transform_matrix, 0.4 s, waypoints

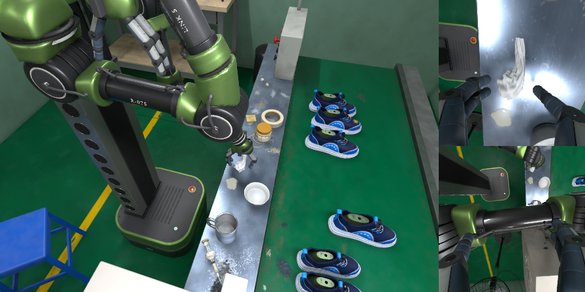R 262 -217 1399, 0 0 -100, 100 0 0, 126, tips 0 -75 146, 12 74 147, -12 74 147. L 462 42 778, 0 0 -100, 100 0 0, 69, tips 0 44 145, 12 -42 147, -12 -42 147. Camera 573 -612 1680, -19 61 -77, 96 29 -1
right matrix: 0.000 1.000 -0.002 0.262 1.000 0.000 0.000 -0.217 0.000 -0.002 -1.000 1.399; gripper: 0.126; thumb: 0.000 -0.075 0.146; index: 0.012 0.074 0.147; middle: -0.012 0.074 0.147
left matrix: 0.001 1.000 -0.004 0.462 1.000 -0.001 -0.002 0.042 -0.002 -0.004 -1.000 0.778; gripper: 0.069; thumb: 0.000 0.044 0.145; index: 0.012 -0.042 0.147; middle: -0.012 -0.042 0.147

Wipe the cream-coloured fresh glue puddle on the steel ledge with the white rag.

right matrix: 0.000 1.000 -0.001 0.262 1.000 0.000 0.000 -0.217 0.000 -0.001 -1.000 1.399
left matrix: 0.001 1.000 -0.004 0.463 1.000 -0.001 -0.002 0.043 -0.002 -0.004 -1.000 0.771; gripper: 0.070; thumb: 0.000 0.045 0.145
